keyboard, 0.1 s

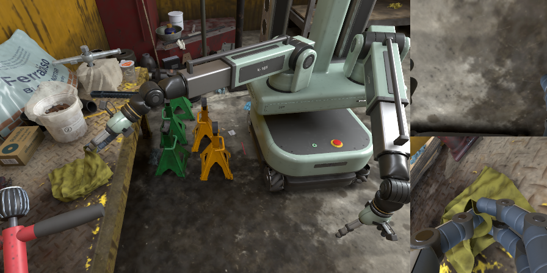R -362 507 509, -77 47 -44, -10 59 80, 0, tips 0 -2 145, 12 6 145, -12 5 147. L 499 828 389, 0 100 0, -100 0 -8, 126, tips 0 75 145, 12 -74 147, -12 -74 147. Camera 1024, -3 68 73, 100 4 0

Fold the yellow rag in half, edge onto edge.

R> a4 f6 w5 k1 q1 l1
